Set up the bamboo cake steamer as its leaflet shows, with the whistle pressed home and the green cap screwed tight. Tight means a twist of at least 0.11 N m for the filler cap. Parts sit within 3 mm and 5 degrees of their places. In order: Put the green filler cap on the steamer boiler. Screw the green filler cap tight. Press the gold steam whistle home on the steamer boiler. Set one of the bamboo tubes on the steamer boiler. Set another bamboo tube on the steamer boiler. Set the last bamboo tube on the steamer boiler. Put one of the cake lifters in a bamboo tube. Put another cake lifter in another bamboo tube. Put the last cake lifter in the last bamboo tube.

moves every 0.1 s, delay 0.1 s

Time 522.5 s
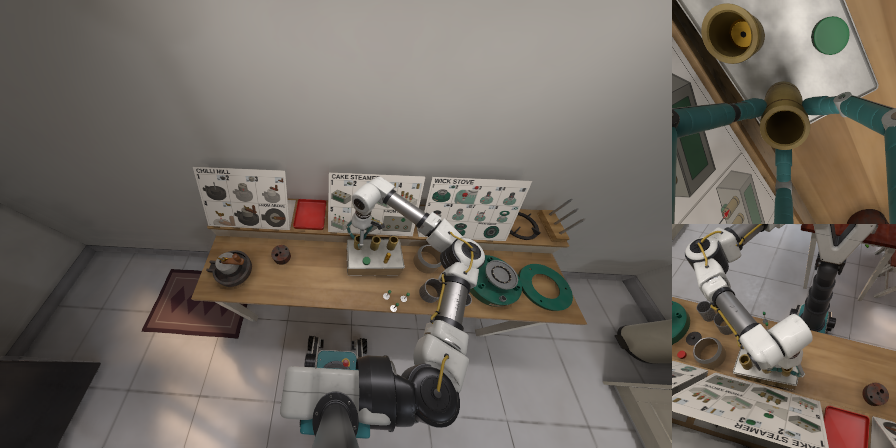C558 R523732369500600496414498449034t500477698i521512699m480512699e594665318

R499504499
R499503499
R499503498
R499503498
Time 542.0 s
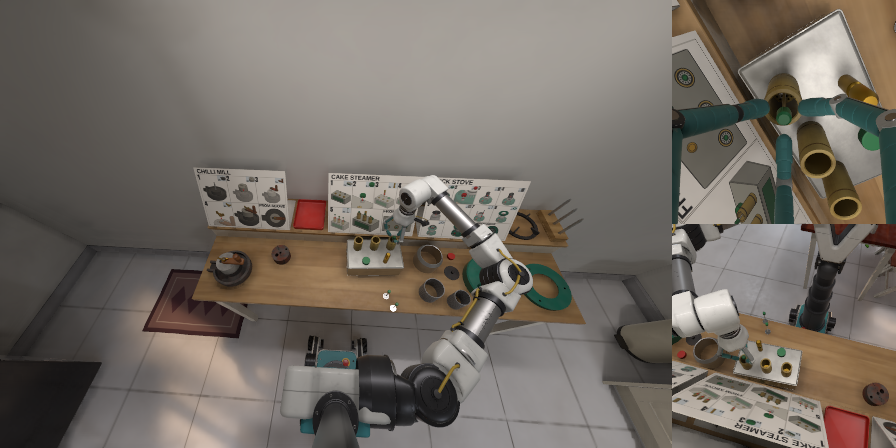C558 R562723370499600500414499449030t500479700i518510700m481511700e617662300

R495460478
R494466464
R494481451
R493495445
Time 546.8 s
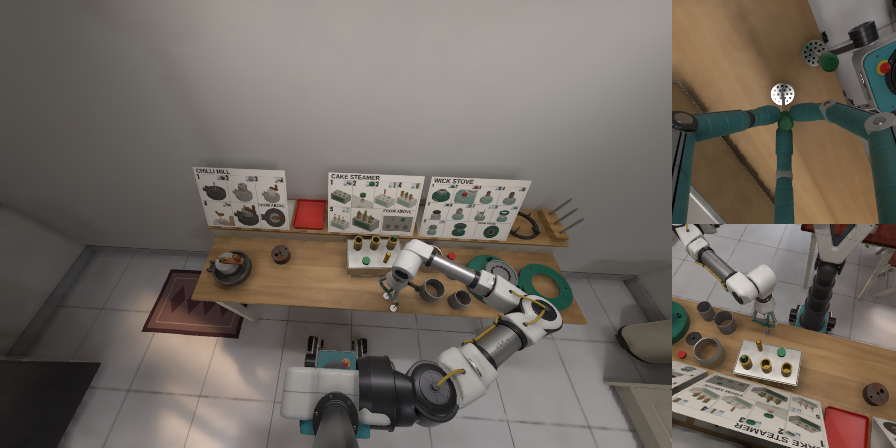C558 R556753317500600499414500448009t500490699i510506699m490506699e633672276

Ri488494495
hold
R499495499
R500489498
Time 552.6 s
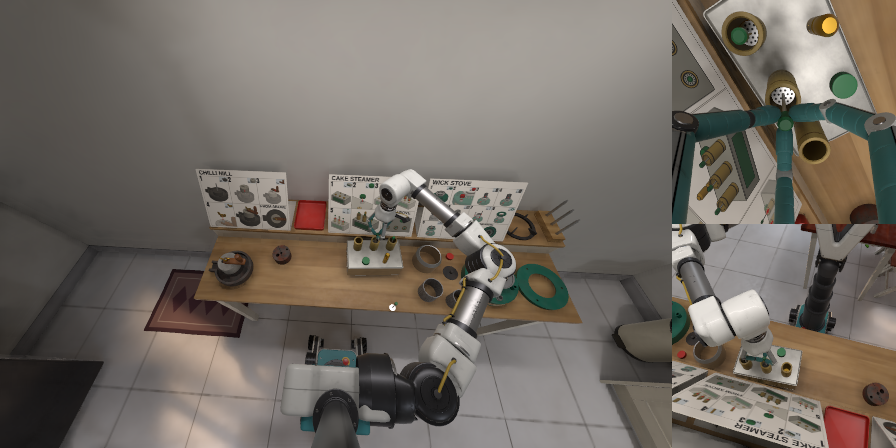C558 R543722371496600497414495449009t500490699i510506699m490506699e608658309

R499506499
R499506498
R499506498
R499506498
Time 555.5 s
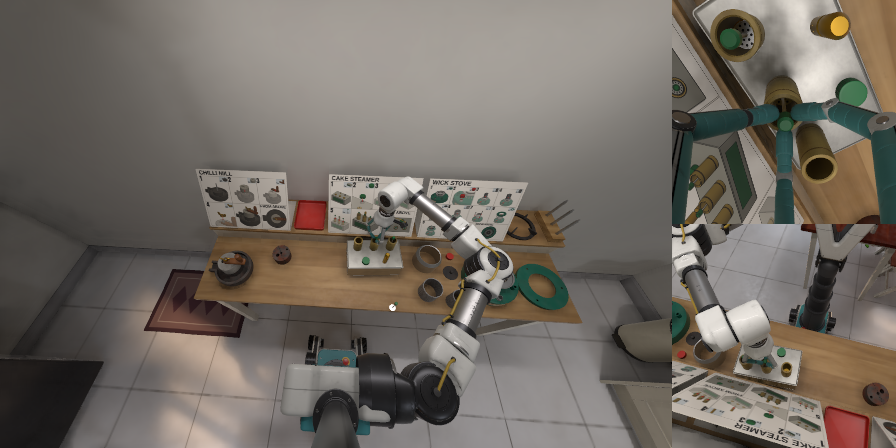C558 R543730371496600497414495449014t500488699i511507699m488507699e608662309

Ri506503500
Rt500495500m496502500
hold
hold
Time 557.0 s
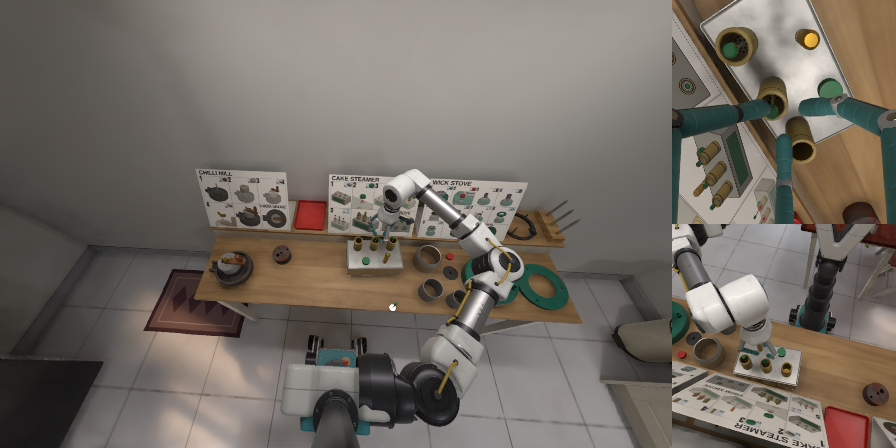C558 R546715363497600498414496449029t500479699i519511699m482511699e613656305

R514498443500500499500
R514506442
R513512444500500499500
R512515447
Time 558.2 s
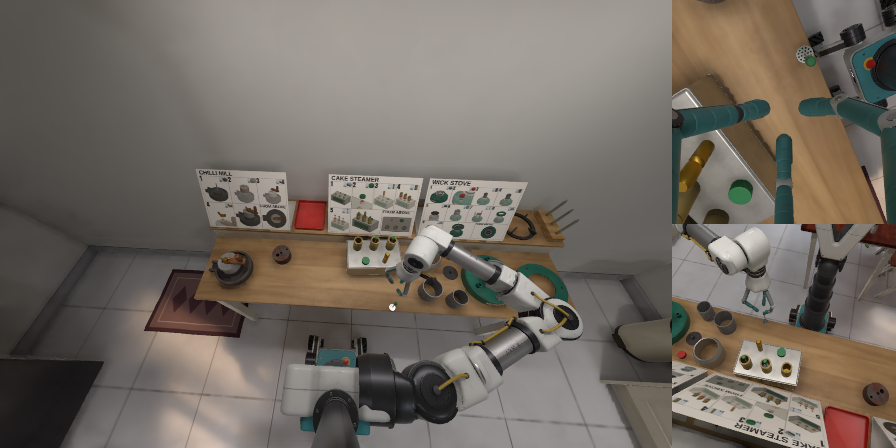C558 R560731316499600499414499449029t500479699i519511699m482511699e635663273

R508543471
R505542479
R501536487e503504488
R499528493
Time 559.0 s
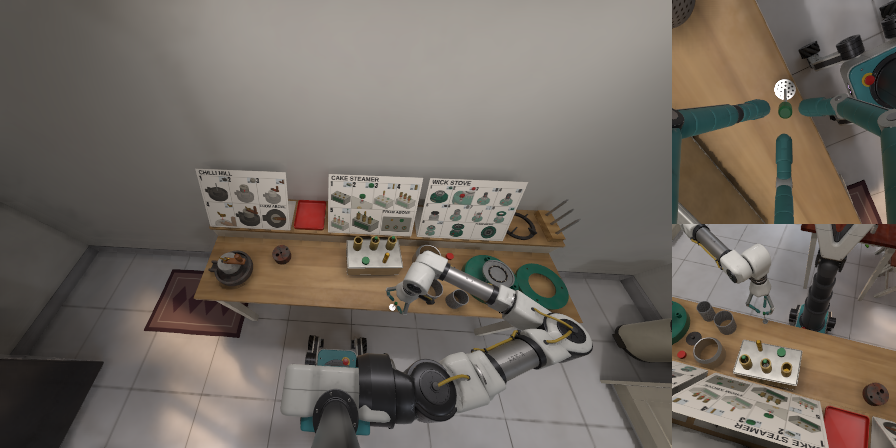C558 R563751306500600499414500449029t500479699i519511699m482511699e639667263

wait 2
Rt500501500i498499500m501499500
R499501500t500502500i496498499m504497499
R498504500t500501500i499499500m501499500
R498506500t500502499i497498499m504498499
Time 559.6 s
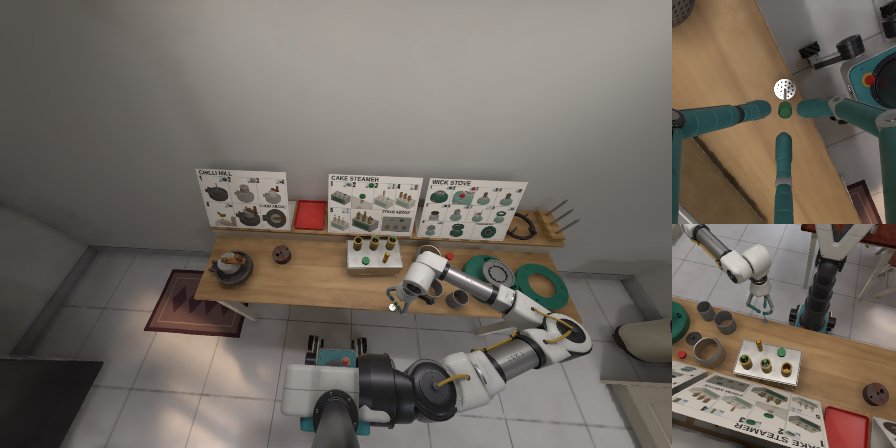C558 R562752306500600499414500449025t500481699i516509699m484509699e639667263

R498507499t500500501i501500501m499501501
R498507499
R498507498t500499501
R499506499
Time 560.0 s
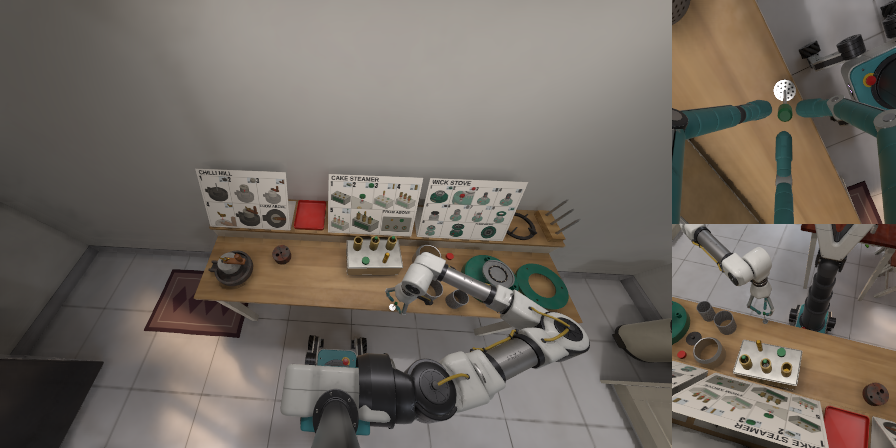C558 R562754306500600499414500449025t500481700i517509699m484509700e638668264

R499506499
R499505499
R499505499
hold
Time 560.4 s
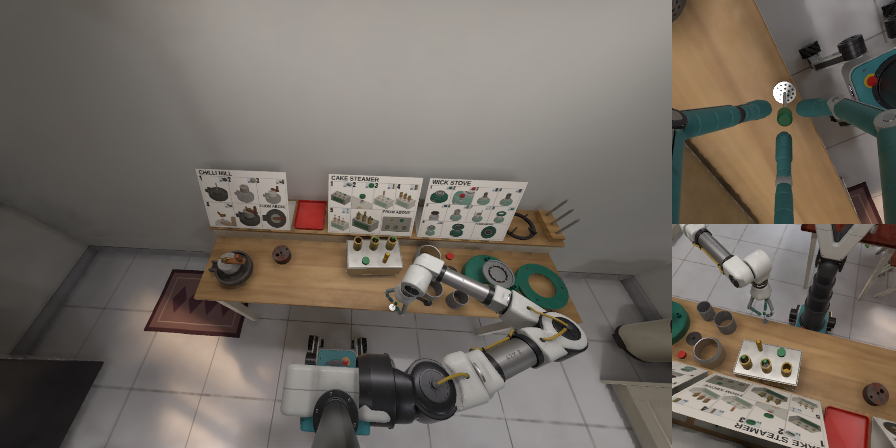C558 R562757306500600499414500449026t500481700i517509700m484509700e638668264

hold
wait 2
R498500499t500505500i495498500m505497500
hold
R499500499t500505500i495498500m505497500
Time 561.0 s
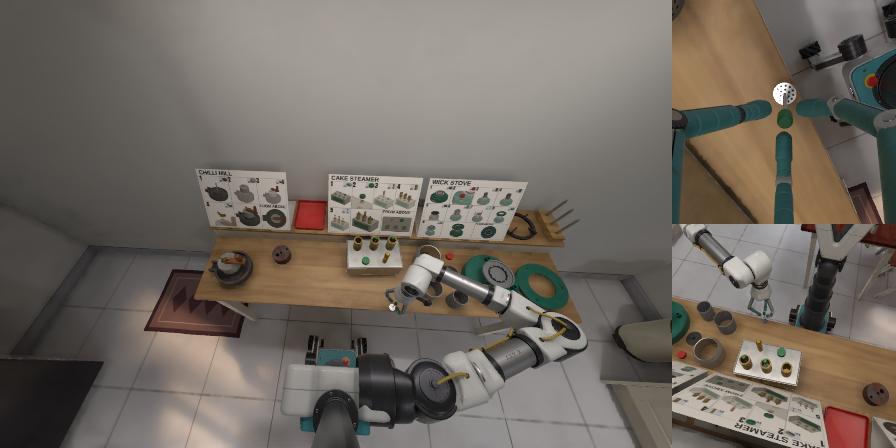C558 R562757306500600499414500449020t500484700i514508700m486508700e638669264

R499500499t500505500i496497500m505497500
Rt500505500i496497500m505497500
Rt500502500i499499500m505497500
Rt500504498i495497497m505497497
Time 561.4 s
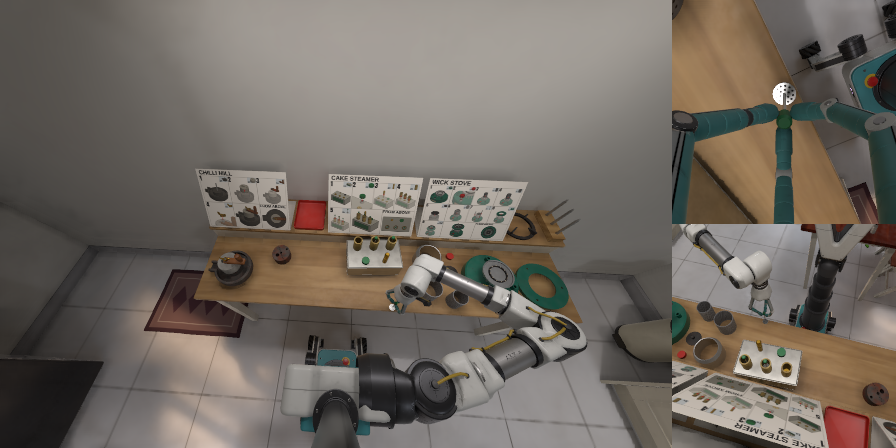C558 R562758306500600499414500449011t500488700i511506700m490506700e638669264

Rt500508496i489494495m510494495
Rt500507497i490495496m509495496
hold
Ri491494497
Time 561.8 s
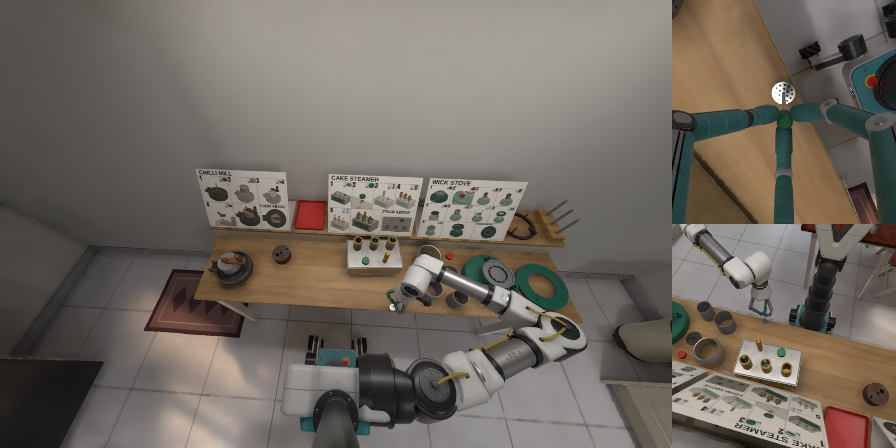C558 R562758306500600499414500449010t500489699i510506699m491505700e638669264

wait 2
R499493499
R499485498
R499474499
R499464500499500500500t500507498i490494496m510495496
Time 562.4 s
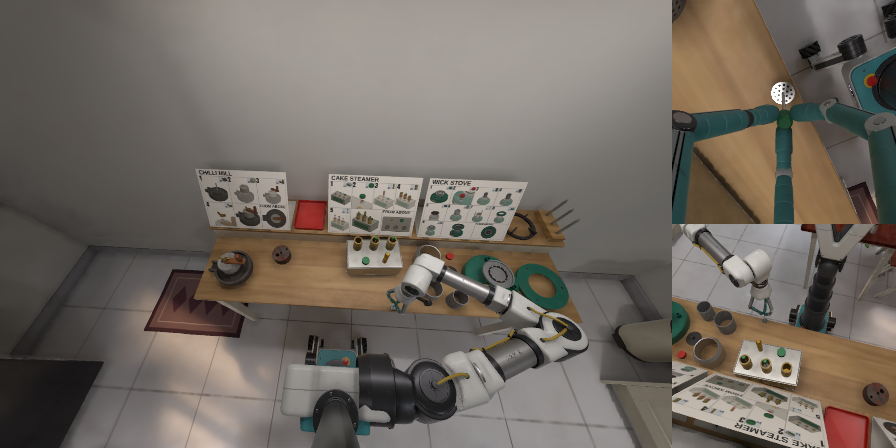C558 R562755306500600499414500449010t500489699i510506699m491505700e638668264

R498455501
R497450501
R495448503i489493496m511494496
R492448507t500508498
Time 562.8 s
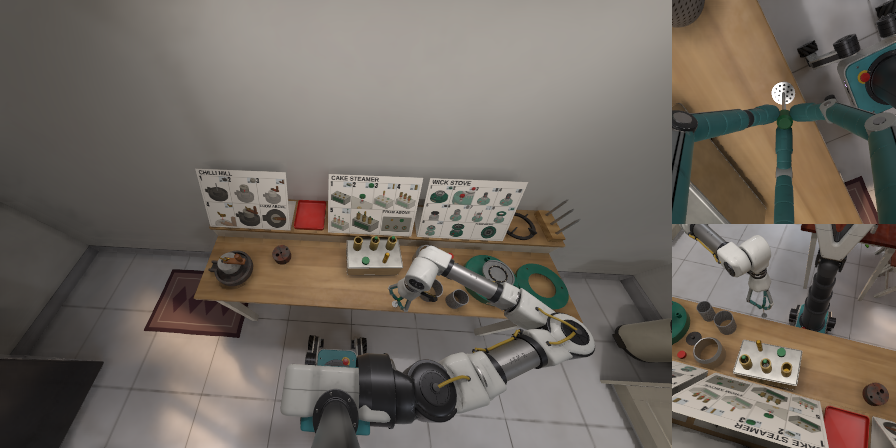C558 R562741306500600499414499449010t500489699i510506699m491505699e639665263

R490449511i488493495m512494495
R488450515t500509497
R485451519500500500500m512493495
R483453524
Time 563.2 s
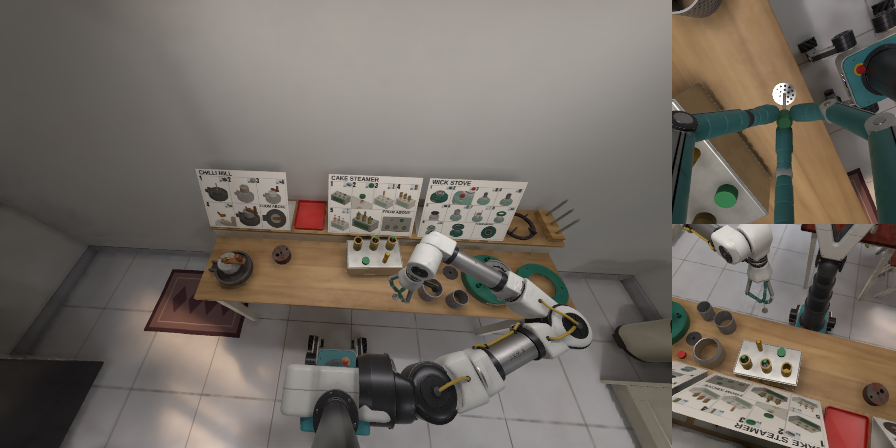C558 R559724310500600499414499449009t500489699i510506699m491505699e637661269

R479458529
R477464533
R474471535500500501500
R473476537
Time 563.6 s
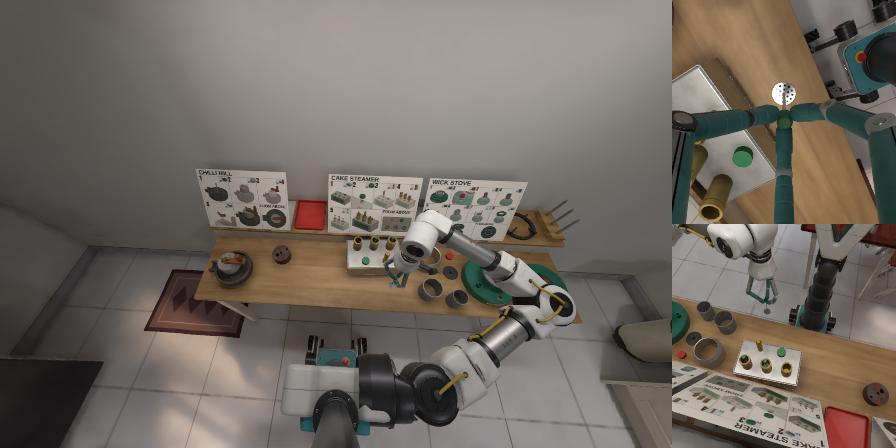C558 R553711320499600498414499449009t500489699i510506699m491505699e631657281

R473480538
R473483540
R472486542
R472488544
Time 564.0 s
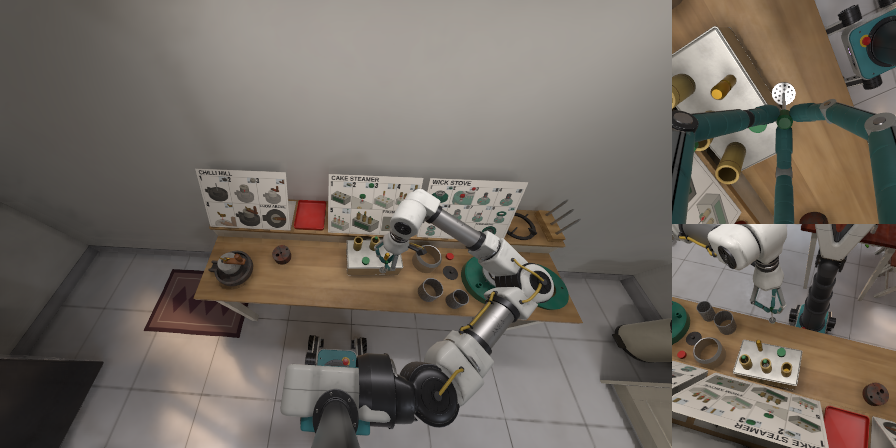C558 R544705333498600498414498449009t500489699i510506699m491505699e622654294

R472491544
R473493544
R474496545
R474499545
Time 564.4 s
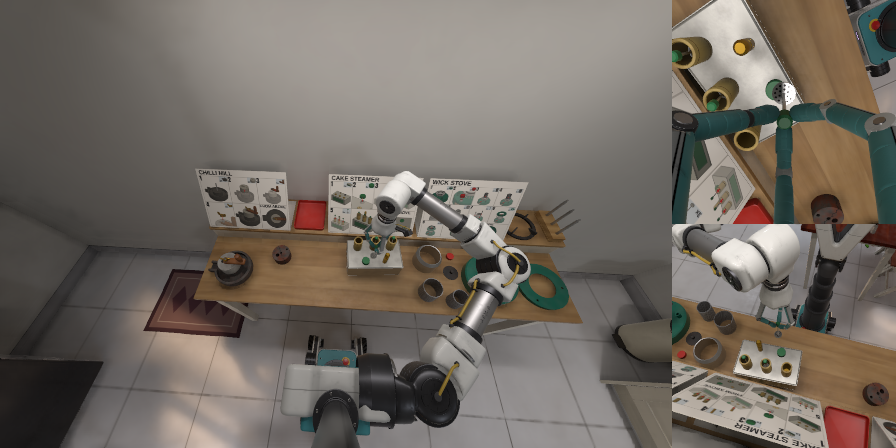C558 R535702348499600498414498449009t500489699i510506699m491505699e612653306

R473503545501500501500
R473507543
R477512538
R482516532
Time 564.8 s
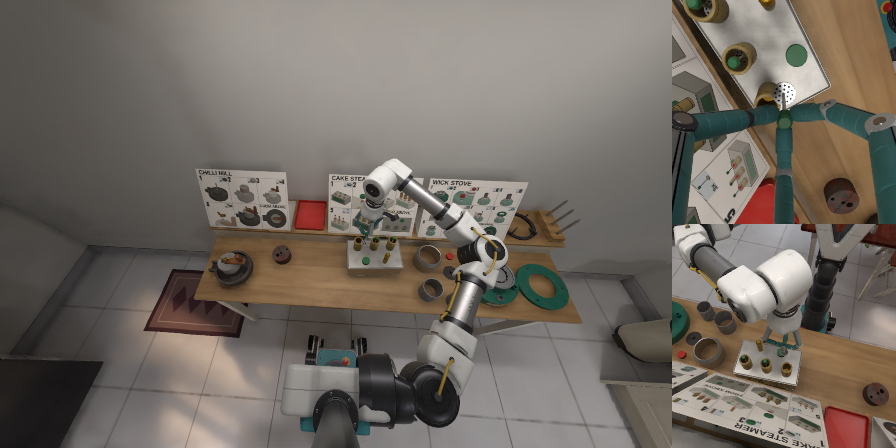C558 R527704363498600497414497449009t500489699i510506699m491505699e601652314

R488519523
R493519513i488492495m513494495
R496515505
R498510501
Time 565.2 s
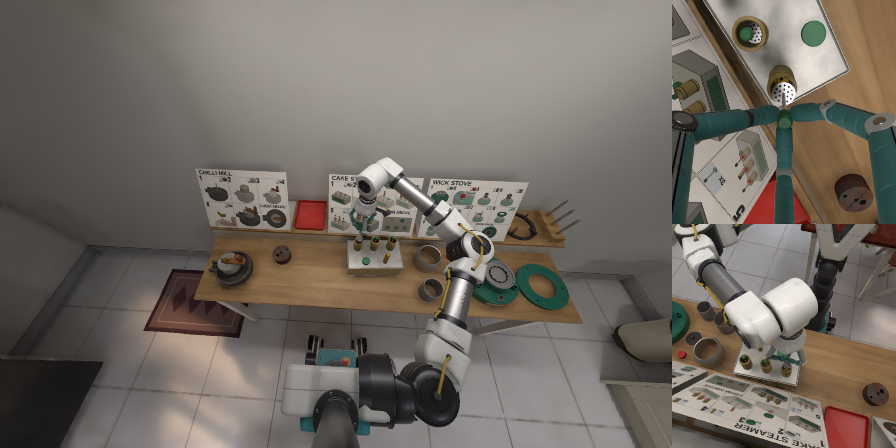C558 R524710370498600498414497449009t500489699i510506699m492505699e594654318

R498505499
R498503499
R498501499
hold
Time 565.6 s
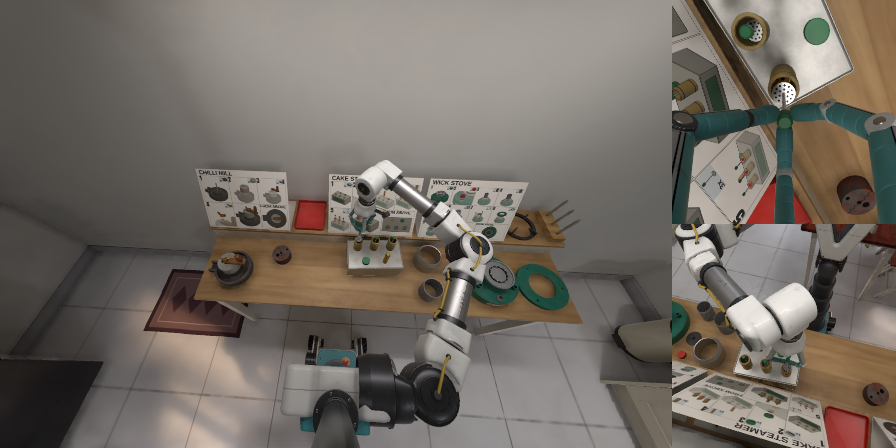C558 R523712371498600498414497449009t500489699i510506699m492505699e594656319

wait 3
R499500498499500499500
R500501498
R500502498
R500503499
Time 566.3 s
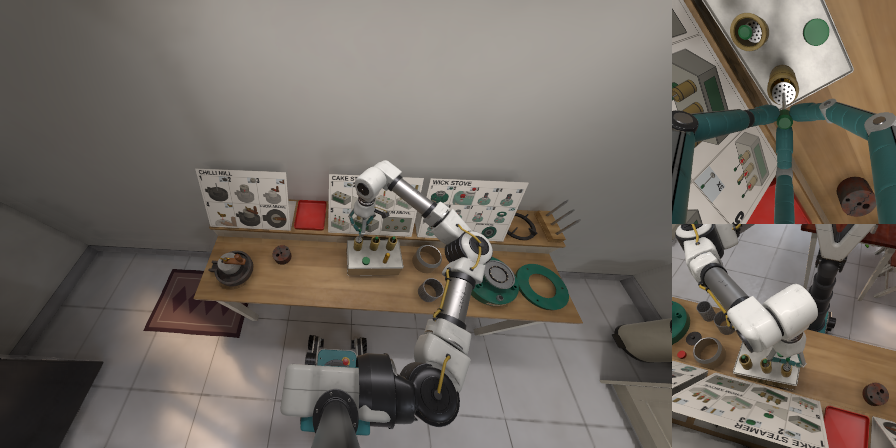C558 R523713371498600498414497449009t500489699i510506699m492505699e594656319

R499503499
R499504499
R499504499
R499505498
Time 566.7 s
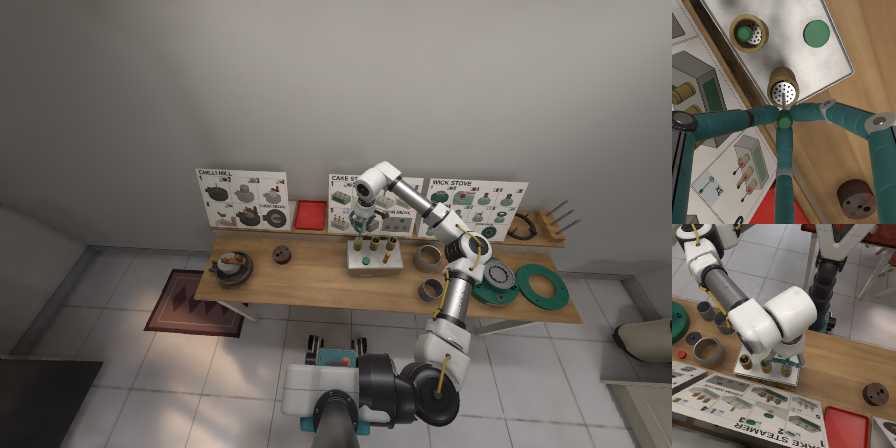C558 R523714371498600497414497449009t500489699i510506699m492505699e594657319

R499505498
R499506498
R499506499
R498506499
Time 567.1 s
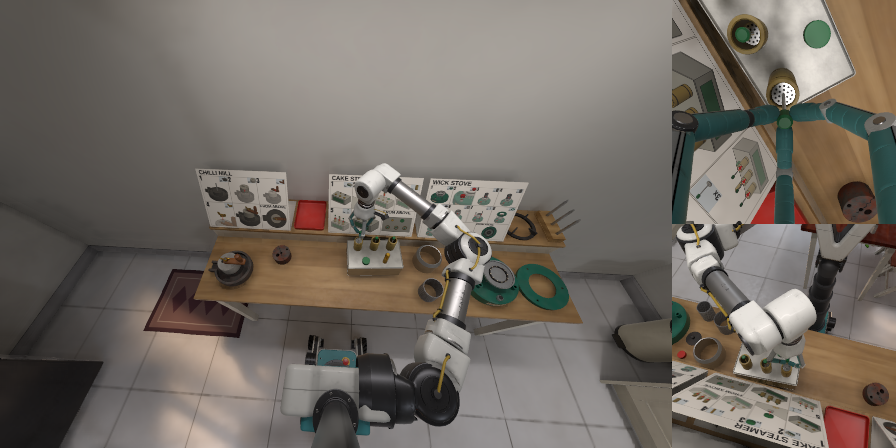C558 R524716370498600498414497449009t500489699i510506699m492505699e594658319

R498505499e502491498
R498506499t501508498i487493495m512493495
R499505499
R499507498
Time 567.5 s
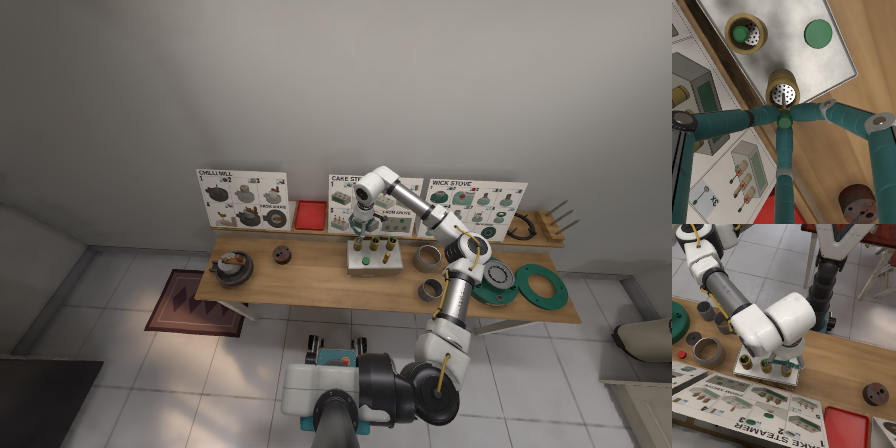C558 R523720371499600498414497449009t500489699i510506699m492505699e595657319

R500506499
R499506499
R499507499
R499507498
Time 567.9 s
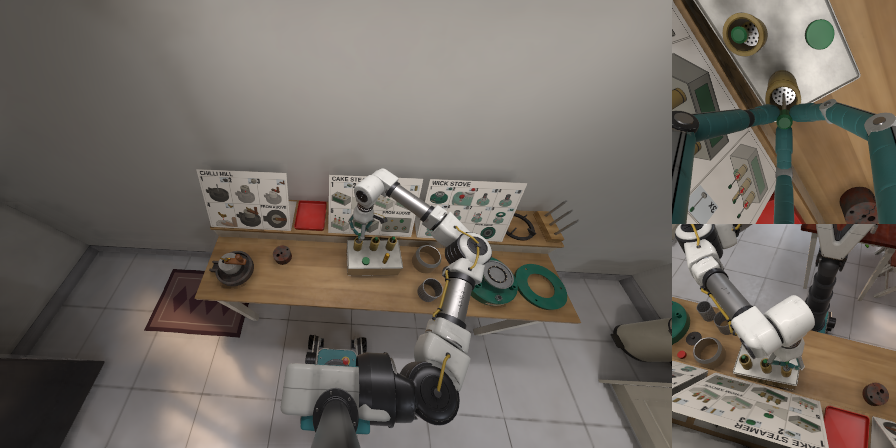C558 R524723371498600497414497449009t500489699i510506699m491505699e595658319

R499507498
R499506498
R498506499
R498506499
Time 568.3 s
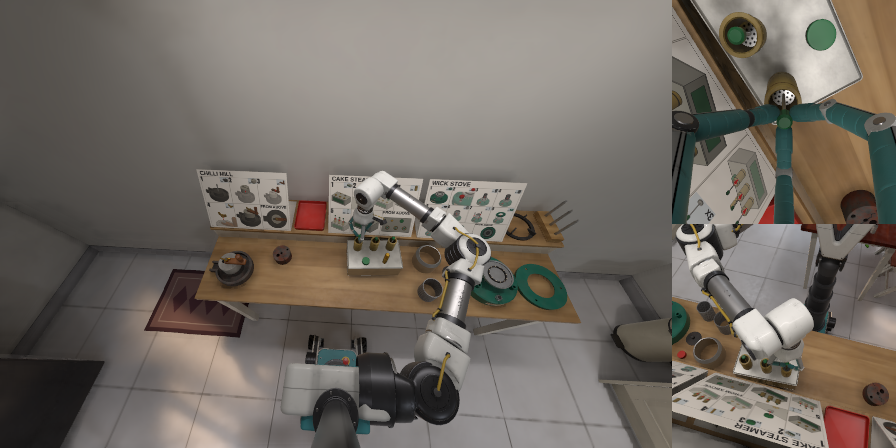C558 R524725371498600498414497449009t500489699i510506699m491505699e595660319

R499507499
R499507499
R499507499
R498506499
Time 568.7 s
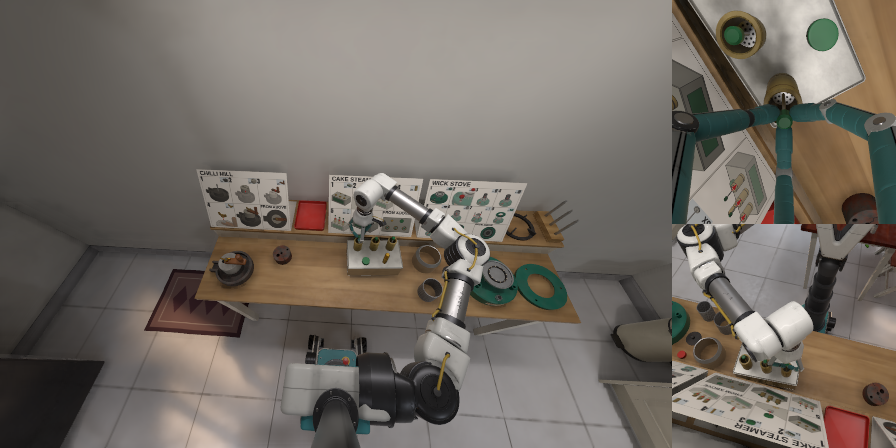C558 R524728371499600498414497449009t500489699i510506699m491505699e595661319

R498505499
R498504499
R499503499
R499503499
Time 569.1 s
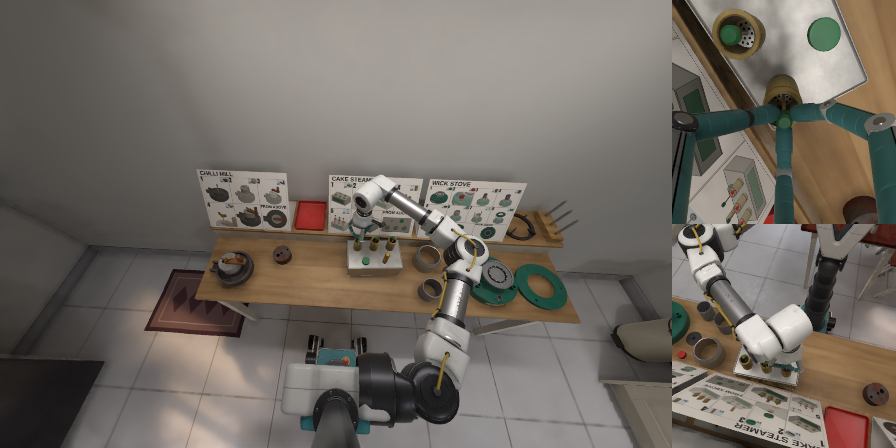C558 R523730371498600497414497449009t500489699i510506699m491505699e595662319

R499503499
R499502499
hold
R499499499
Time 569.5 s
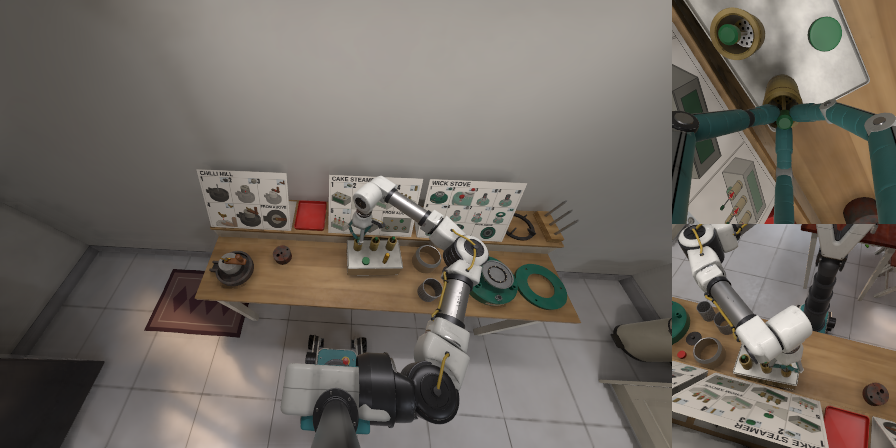C558 R523731371498600498414497449009t500489699i510506699m491505699e595663319

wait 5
Rt500504499i493496498m506497498
Rt500501500i500500501m500500501
Rt500499500i501500500m499500500
Rt500498500i501501500m499501500
Rt500498500i502501499m498501499
Rt500497500
Rt500492500i507504500m492504500
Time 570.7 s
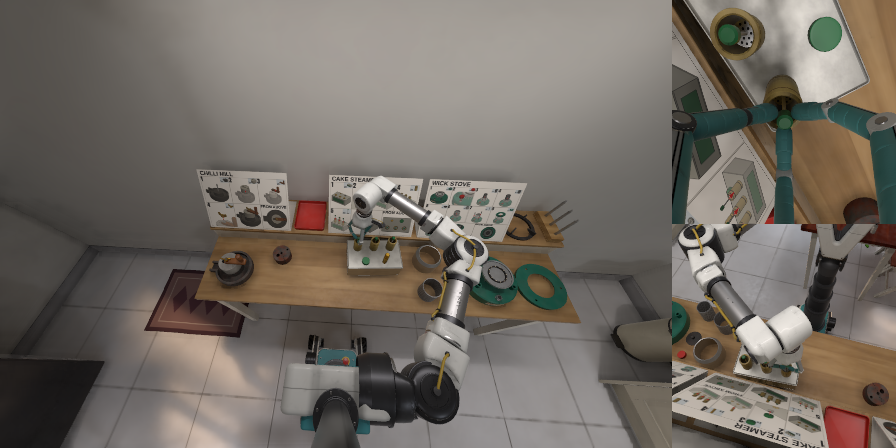C558 R523731371498600497414497449014t500487700i512508700m489506700e595663319

Rt500487500i511506500m488507500
Rt500486500i512507500m487508500
Ri508504500
hold
